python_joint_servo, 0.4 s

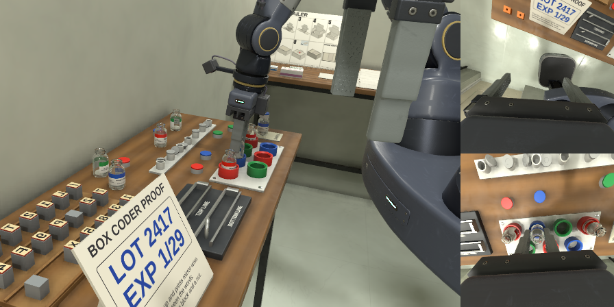R joints -17 38 -17 118 -28 24 43, 415 -183 53, 8 -2 -100, -24 -97 0, 28. L joints -19 -5 -19 113 -23 74 7, 329 292 282, 0 0 -100, 0 -100 0, 110. Torso joints 530. Camera 425 597 353, 0 -92 -38, -100 -4 9
right.servo_j([-0.305, 0.671, -0.299, 2.059, -0.496, 0.419, 0.753])
right.gripper.move(0.028)
left.servo_j([-0.333, -0.095, -0.335, 1.968, -0.399, 1.286, 0.117])
left.gripper.move(0.110)
torso.move(0.530)

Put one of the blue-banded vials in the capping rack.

right.servo_j([-0.300, 0.702, -0.307, 2.059, -0.502, 0.384, 0.759])
right.gripper.move(0.025)
